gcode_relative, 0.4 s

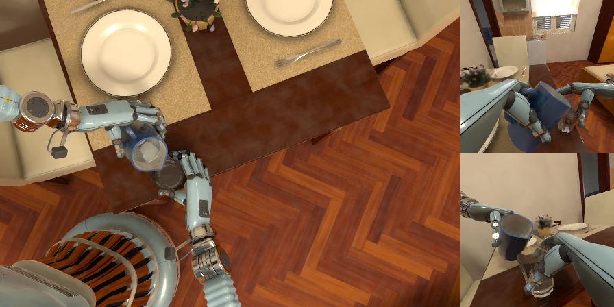R 414 -130 60, -6 79 -61, 98 17 12, 68, tips 16 46 130, 25 131 128, 7 129 127, -11 126 122, -28 129 106. L 456 -43 124, -43 -36 -83, -78 61 14, 85, tips 15 -41 130, 25 -143 128, 6 -144 128, -12 -142 122, -28 -142 106. Camera 399 -297 1148, 12 5 -99, 40 -92 0

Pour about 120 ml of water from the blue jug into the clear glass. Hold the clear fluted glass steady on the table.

T1 G91 G1 X0.0 Y0.0 Z0.0 A0.0 B0.0 C0.0 S52.6
T2 G91 G1 X2.6 Y2.8 Z-2.5 A-4.1 B1.9 C0.2 S70.7
